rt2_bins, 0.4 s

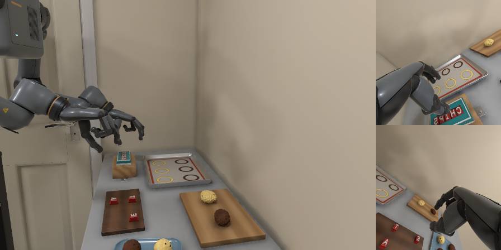R 409 -241 220, 42 -3 -91, 91 6 42, 19, tips 17 22 124, 26 70 125, 6 44 75, -13 40 66. L 435 92 145, 20 -8 -98, -97 -18 -18, 67, tips 17 -5 124, 27 -89 124, 6 -89 125, -13 -40 66. Camera 548 -963 418, 11 97 -20, 99 -11 1

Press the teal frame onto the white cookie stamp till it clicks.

0 128 128 128 128 128 128 205 128 128 128 128 128 128 128 128 128 128 128 128 148 115 152 115 102 136 76 128 128 128 128 128 128 128 128 128 128 128 128
